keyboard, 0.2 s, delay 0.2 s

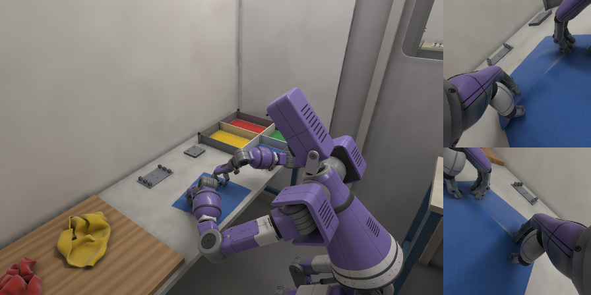R -28 944 1158, -5 100 2, -94 -5 34, 30, tips 14 25 124, 21 69 126, 4 70 125, -13 70 122. L -143 944 1017, -3 100 4, 66 5 -75, 29, tips 16 -25 124, 21 -69 126, 4 -69 125, -12 -70 122. Base. Camera 1760, -1 52 85, 100 2 0

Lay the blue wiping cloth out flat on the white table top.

R> a1 w2 x1 L> a1 w1 x1 thumb -1 0 0
